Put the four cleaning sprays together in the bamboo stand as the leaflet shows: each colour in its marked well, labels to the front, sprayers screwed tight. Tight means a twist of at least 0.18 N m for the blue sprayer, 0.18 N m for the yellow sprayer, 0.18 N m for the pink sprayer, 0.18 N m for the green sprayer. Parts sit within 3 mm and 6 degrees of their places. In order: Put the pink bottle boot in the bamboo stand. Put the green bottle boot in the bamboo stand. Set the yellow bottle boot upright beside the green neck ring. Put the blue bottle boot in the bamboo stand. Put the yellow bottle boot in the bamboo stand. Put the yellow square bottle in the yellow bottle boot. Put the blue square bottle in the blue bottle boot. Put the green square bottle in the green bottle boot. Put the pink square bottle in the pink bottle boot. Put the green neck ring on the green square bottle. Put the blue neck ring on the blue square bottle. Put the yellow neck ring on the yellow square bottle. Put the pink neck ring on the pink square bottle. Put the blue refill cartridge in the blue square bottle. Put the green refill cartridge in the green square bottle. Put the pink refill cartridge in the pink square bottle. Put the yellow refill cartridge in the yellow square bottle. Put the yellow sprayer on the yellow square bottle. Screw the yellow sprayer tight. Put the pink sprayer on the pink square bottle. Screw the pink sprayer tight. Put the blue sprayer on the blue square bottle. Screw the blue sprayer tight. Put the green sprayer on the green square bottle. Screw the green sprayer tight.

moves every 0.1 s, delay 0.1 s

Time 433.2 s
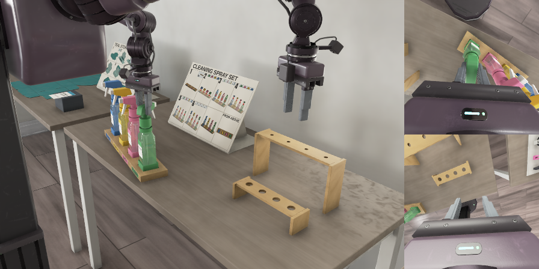C523 R556584469499600500541500409050e528494405 L454616561500600500416500555023e391520590

hold
L499499500500513500500
L499499500500534500500
L498499499500546500500
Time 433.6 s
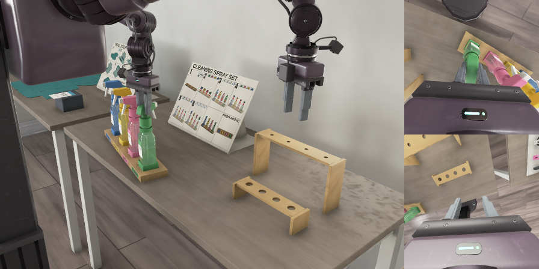C523 R556584469499600500541500409050e528494405 L454616561500600500426500567023e391520590

L498499499500549500500e504493501
L499499499500549500500
L499499499500549500500
L499499499500549500500e506493500
